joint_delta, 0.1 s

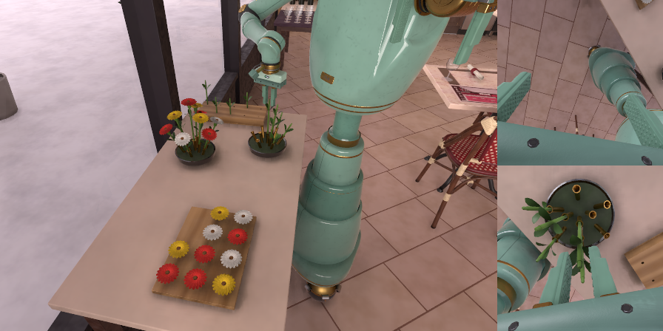R joints 40 48 -80 130 82 -109 87, 246 -178 1022, -1 -1 -100, 47 -88 0, 22. L joints 5 136 0 117 161 -90 46, 312 386 1394, 0 0 -100, 0 -100 0, 110. Torso joints 548. Base. Camera 817 686 1551, -38 -68 -63, -87 49 0

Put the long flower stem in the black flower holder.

R500500500500499500500504 B500500500
